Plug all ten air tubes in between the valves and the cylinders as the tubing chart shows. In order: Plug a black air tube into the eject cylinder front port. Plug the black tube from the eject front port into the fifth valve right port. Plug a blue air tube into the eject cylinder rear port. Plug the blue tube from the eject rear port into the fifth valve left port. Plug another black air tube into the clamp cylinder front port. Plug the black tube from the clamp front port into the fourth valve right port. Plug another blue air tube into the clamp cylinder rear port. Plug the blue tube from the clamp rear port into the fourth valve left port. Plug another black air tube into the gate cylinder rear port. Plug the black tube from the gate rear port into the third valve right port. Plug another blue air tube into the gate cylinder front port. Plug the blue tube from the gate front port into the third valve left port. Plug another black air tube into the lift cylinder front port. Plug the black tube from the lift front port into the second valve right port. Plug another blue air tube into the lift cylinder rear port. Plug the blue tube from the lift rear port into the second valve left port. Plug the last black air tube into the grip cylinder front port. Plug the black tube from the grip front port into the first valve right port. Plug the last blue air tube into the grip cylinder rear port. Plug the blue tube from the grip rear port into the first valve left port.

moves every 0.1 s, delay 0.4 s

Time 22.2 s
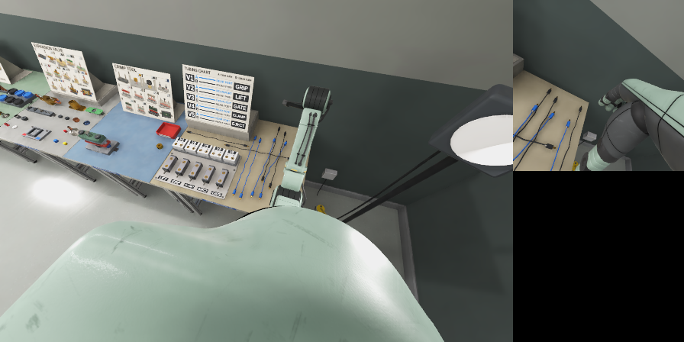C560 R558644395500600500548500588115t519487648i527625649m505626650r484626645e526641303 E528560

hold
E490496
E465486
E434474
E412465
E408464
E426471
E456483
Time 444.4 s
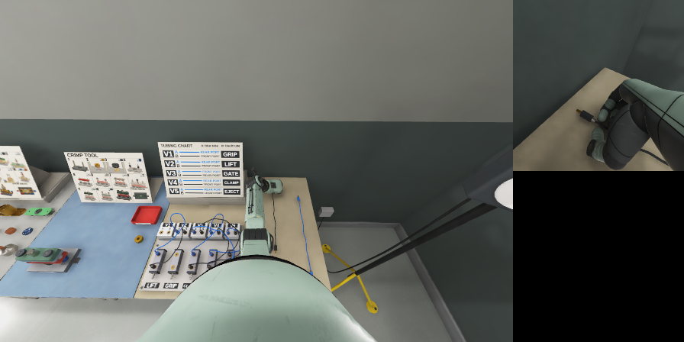C549 R526724412495593537599500514005t523539628i524573631m508553589r487549580e500648300 E500549

Rt500504501i501495500
Rt500504500i501495499
R501500500t499504500i500495499
Rt499504500
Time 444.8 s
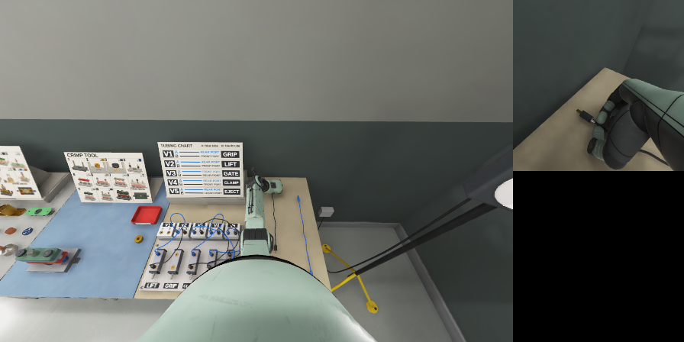C549 R526724412495593537599500514000t523541628i525567631m508553589r487549580e500648300 E500549

Rt500505500
Rt500505498i501495497
Rt502513492i503487491m500500497r500500497
Rt503521487i505480485m500500496
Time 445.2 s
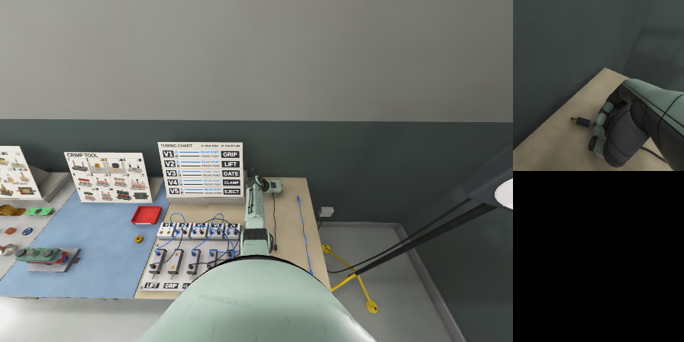C549 R526724412495593537599500514000t523544629i525563631m508553589r487549580e500648300 E500549

R500501500t503523486i505478484r500500496
Rm500500496r500500497
Rm500500496r500500497
Rr500500497
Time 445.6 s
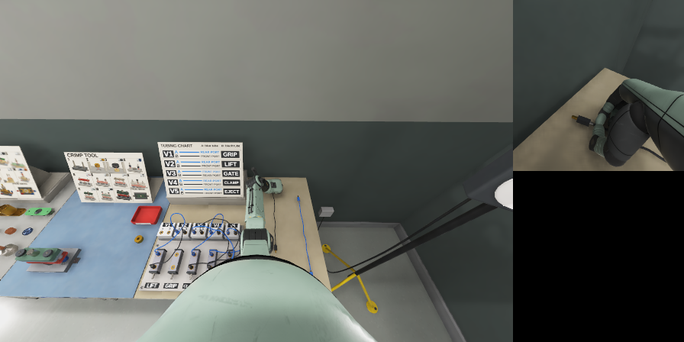C549 R526724412495593537599500514000t523546629i525562630m508553588r487549578e500648300 E500549

R500499500t503522486m500500496r500500497
R500498500m500500496r500501497
R500495500t503520487i505481486r500501497
R500491500501499500500t502517490i503484489m500500497r500501497
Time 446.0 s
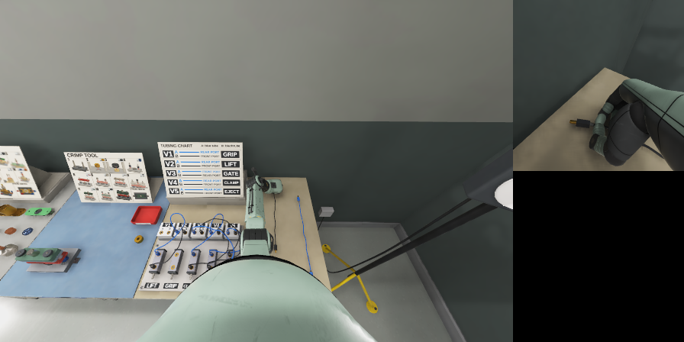C549 R526724412495593537599500514000t523547628i525561630m508553582r487549574e500648300 E500549

R499487500502498499500t501512493i502488492m500500497r500501497
R500483500502498498500t501510495i502490494m500501497r500501497
R500478500502497498500r500501498
R499474500503496498500r500501499
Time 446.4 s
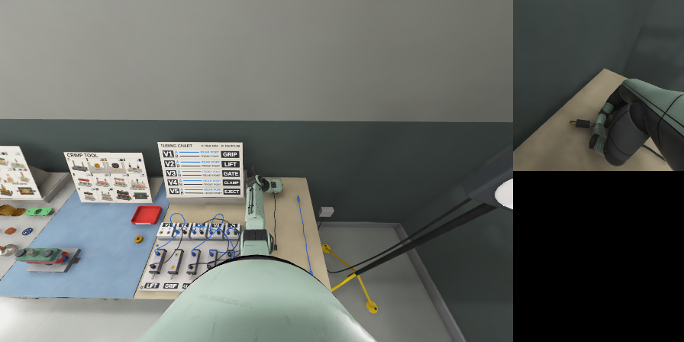C549 R526723412495593537599500515000t523547628i525561630m508553578r487550570e500649299 E500549

R499470500503496497500t501513493i502488492
R500466500503495496500t501515491i502486490
R500461499503494496500t502517490i503484489m500500501
R499458498503494496500t502519488i504482487
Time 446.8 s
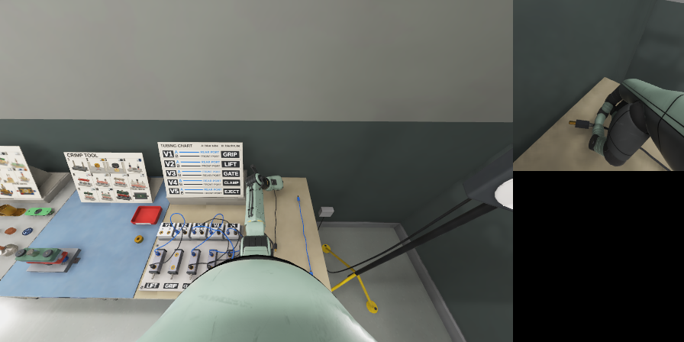C549 R526714412495592540598497519000t523546629i526561631m508554575r487551567e500651295 E500549

R499454497502493495500t503521487i504481486
R498452495502492494500t503523485i505479484
R497451493502493493500t503523485
R496452490502493493500
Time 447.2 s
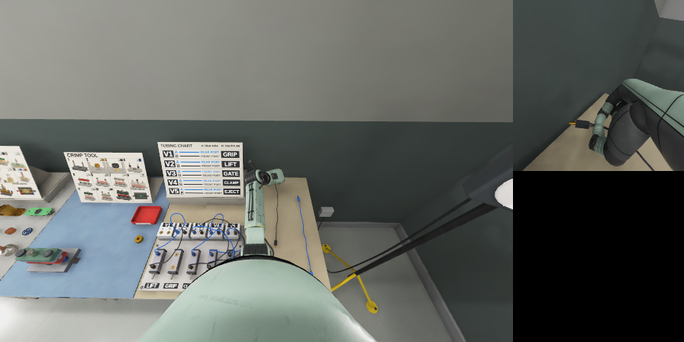C549 R526698412497590544596490526000t523546629i526561631m508554575r487552567e500655289 E500549

R495454487502492493500t503523485
R495457483502492493500
R495461478501492493500
R494464475500492493500
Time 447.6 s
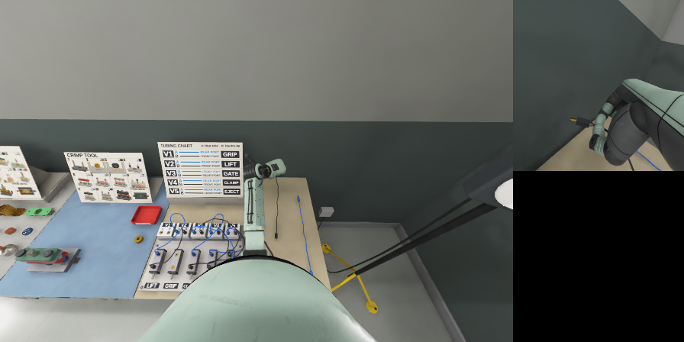C549 R525676409501589546591480536000t523547629i525560630m508554576r487552567e500656285 E500549

R494466474500493492500
R495467474500493492500
R496469474500493493500
R496470475500493493500
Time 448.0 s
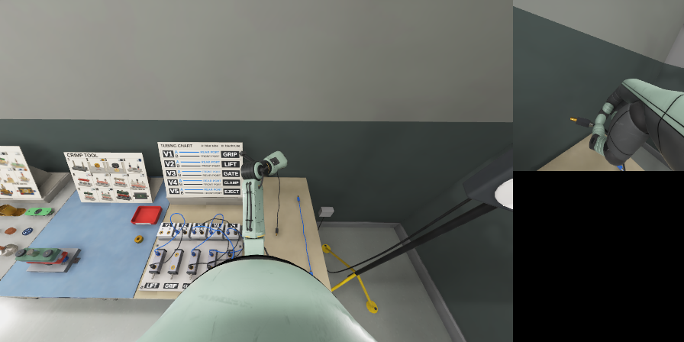C549 R523657400505587549583470547000t523547629i525561630m508554576r487552567e500659280 E500549

R495472477499493493500
R494473478499493493500
R491476480499493492500
R488480482498492492500
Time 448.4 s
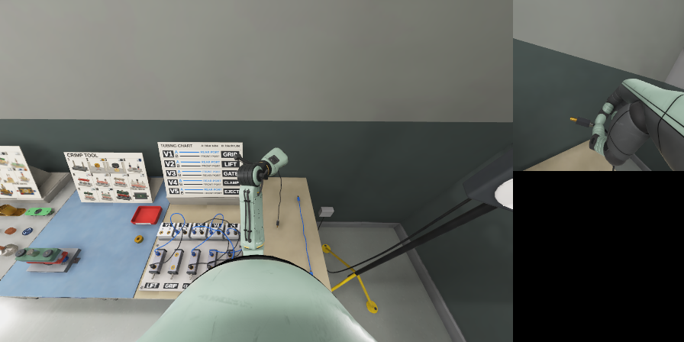C549 R521642389509586550574460555000t523547629i525561631m508554576r487552567e499661274 E500549

R485482485498491493500
R483484487498491493500
R480486490498491493500
R477488492497490493500
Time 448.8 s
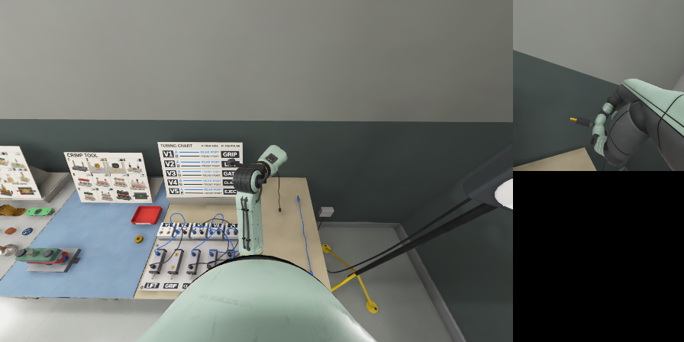C549 R518631379514585550562453563000t523547629i525561631m508554576r487552567e499662271 E500549

R473490493496489492500t503522486i505480485
R470493493496488492500
R468496493496487492500t502520487i504481486m500500499
R465499492495487492500t503522486i505480484
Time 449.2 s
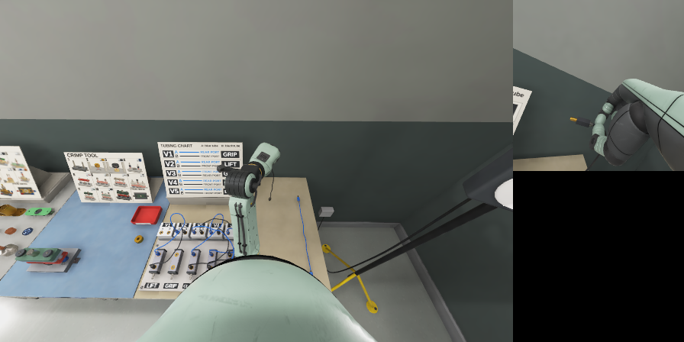C549 R509624374517585550547448572000t523547629i525561631m508554576r487552567e497662271 E500549

R463500493495486492500t503523485i505479483
R462501494494486492500
R461502496494486491500m500500501
R461502498495486491500
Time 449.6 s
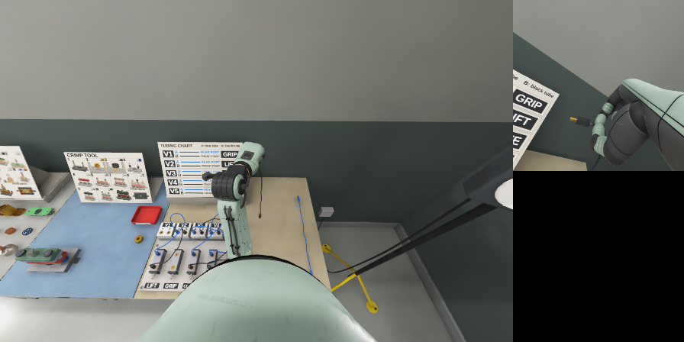C549 R496622370519586548525448582000t523547629i525561631m508554575r487552567e494661273 E500549

R462502499495486491500
R463502500494486490500
R463501501494486490500
R463502502494487491500
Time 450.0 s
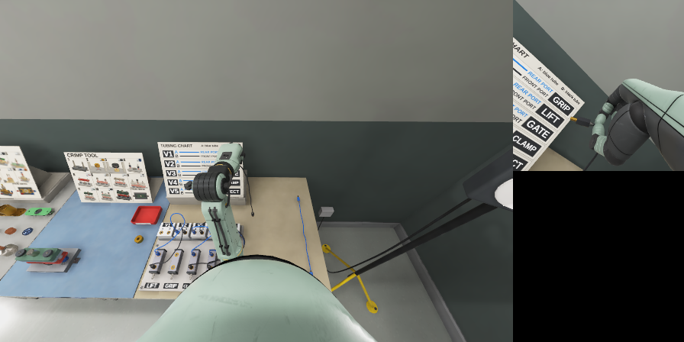C549 R479622368522587545500454589000t523547629i525561631m508554575r487552567e488660274 E500549

R463502504495487491500t502521487i504480485
R464502504495487490500t503523485i505479483
R465502504494487490500
R466501504494488490500
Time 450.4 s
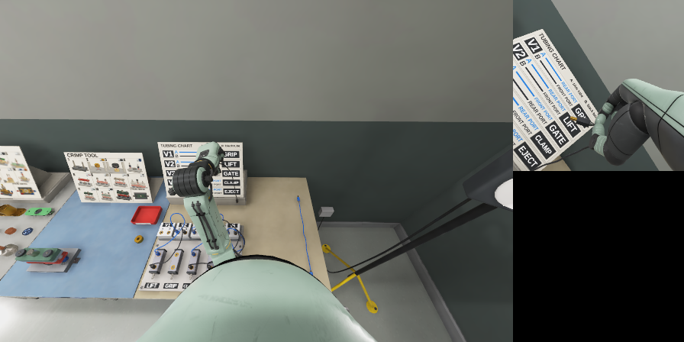C549 R462623368526587543475464590000t523547629i525561631m508554576r487552567e481657279 E500549

R468501504495489491500
R471501504496490492500
R474501503496491492500
R477501503496492493500
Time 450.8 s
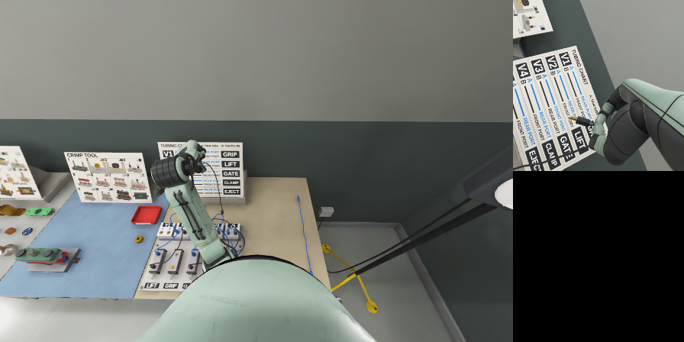C549 R446624370532586541453477585000t523547629i525561631m508554576r487552567e473653284 E500549

R480500503497493495500t502521487i504480485
R484500502497495495500t502519488i504482487m500500499
R488501501498496496500t502518489
R491500501499496497500t501514492i503486491m500501498r500501499
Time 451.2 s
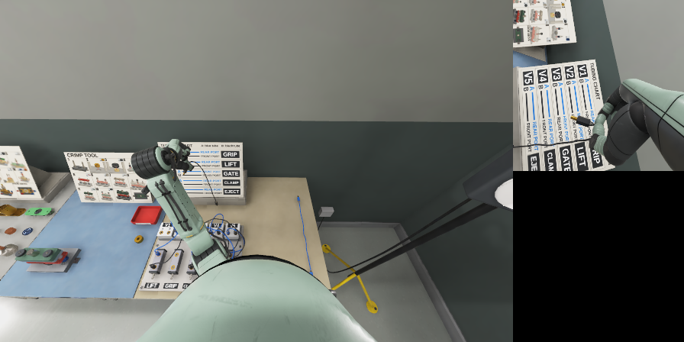C549 R434624371538584540439491578000t523547629i525561631m508554576r487552567e465648288 E500549

R494500501499497498500t501513493i503488492m500501499
R497500500
R499500500t501512493m500500501r500500501
Ri503489492
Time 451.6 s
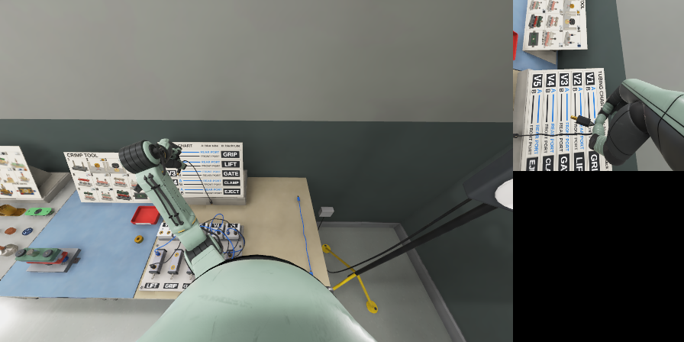C549 R428625372541582539432498574000t523547629i525561631m508554575r487552567e461644291 E500549

hold
hold
hold
R499502497
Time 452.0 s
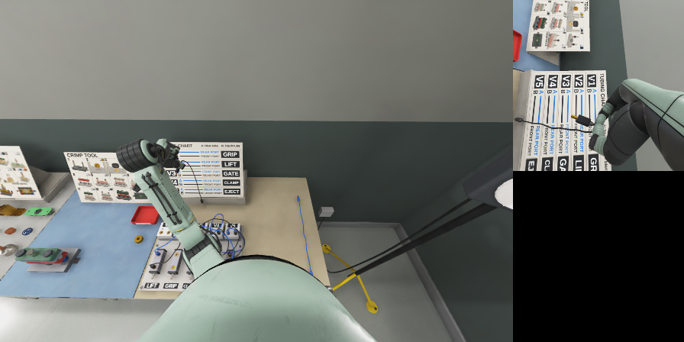C549 R426625373541582540431500572000t523546629i525561631m508555575r487552566e460644291 E500549

R498504492500501500500
R496508485500502500500
R495512479501502499500
R494516473501503499500
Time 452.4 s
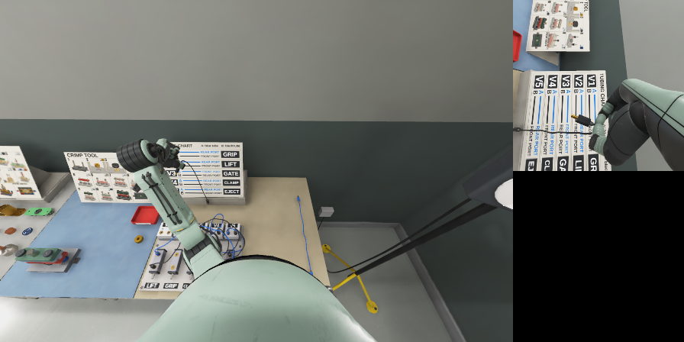C549 R426625372541582540431500572000t523546629i525561631m508555575r487552567e460644291 E500549

R492519469501503498500t501514492i503487491
R491520466501503498500t502517490i504485489
R492521464501502497500t502519489i504483488
R492523463501502496500t502521487i504481486
